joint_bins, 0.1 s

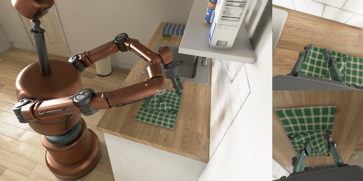R joints 122 19 -76 17 -66 100 108, 754 84 991, -5 27 -96, -98 -20 -1, 49. L joints 120 59 -89 75 94 -71 -139, 886 247 981, 48 -2 -88, -5 -100 0, 50. Torso joints 179. Camera 895 -621 1721, -25 70 -67, 95 33 -1

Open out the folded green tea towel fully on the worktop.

128 127 128 126 128 128 128 91 128 128 128 128 128 128 128 93 128
